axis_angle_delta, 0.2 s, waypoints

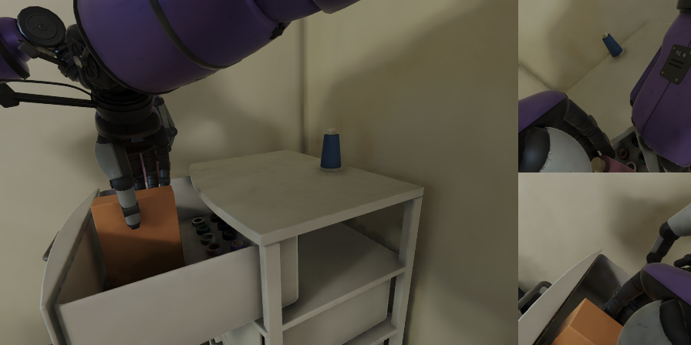R 724 310 1198, 0 0 -100, 61 79 0, 57, tips 27 38 217, 37 121 220, 7 121 219, -22 119 213, -48 119 191. L 854 398 1295, 4 1 -100, -76 65 -3, 35, tips 26 -52 217, 37 -114 220, 7 -113 219, -22 -108 213, -49 -112 191. Camera 394 -183 1418, 86 44 -28, 44 -90 -5

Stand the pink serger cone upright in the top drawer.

right position: 0.0 0.0 0.0; rotation: 0.62 -0.56 -0.56 0.1; gripper: 4.2; thumb: 0.0 0.5 0.0; index: 0.0 -0.3 0.0; middle: 0.0 0.0 0.0; ring: 0.0 -0.1 0.0; little: 0.0 0.0 0.0
left position: -2.8 1.1 -2.0; rotation: -0.14 0.96 -0.25 2.6; gripper: 2.0; thumb: 0.2 -1.8 -0.5; index: -0.1 1.3 -0.3; middle: 0.0 0.5 -0.2; ring: 0.0 0.0 0.0; little: 0.0 0.0 0.0
